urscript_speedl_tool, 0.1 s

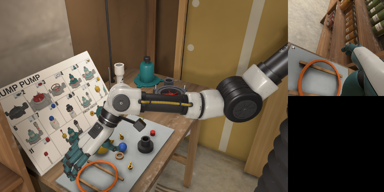R -143 533 476, -7 100 5, -72 -2 -69, 96, tips 15 -34 108, 21 127 110, 4 128 111, -13 128 107, -30 123 85. Base. Camera 1410, 0 52 85, 100 0 0

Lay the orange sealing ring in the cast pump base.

speedl(in_tool([0.002, 0.002, 0.049, 0.00, 0.00, 0.00]), a=5)
rq_move(0)
set_thumb([0.000, 0.000, 0.000])
set_index([0.000, 0.000, 0.000])
set_middle([0.000, 0.000, 0.000])
set_ring([0.000, 0.000, 0.000])
set_little([0.000, 0.000, 0.000])
set_base([0.000, 0.000, 0.00])
